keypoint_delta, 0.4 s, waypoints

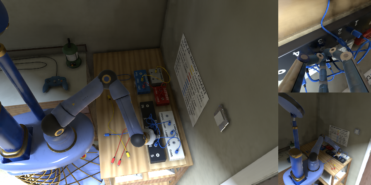R 133 1243 542, 38 81 45, 47 -58 66, 0, tips 0 0 140, 10 -1 144, -11 1 145. Base. Camera 2098, 3 83 56, 100 -4 0

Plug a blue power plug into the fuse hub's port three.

R500509500495506494504495506t500506496i477494485m525492483 B500500500
